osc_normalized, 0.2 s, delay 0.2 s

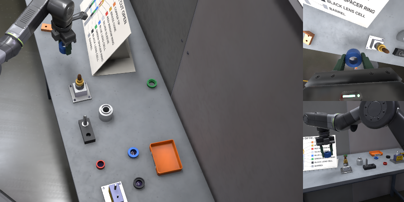R 530 499 167, 0 0 -100, 44 -90 0, 47. Camera 510 -647 1582, 19 51 -84, 98 -18 12

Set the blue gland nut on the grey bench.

[-0.042, 0.111, -0.110, 0.000, 0.000, 0.000, 0.33]
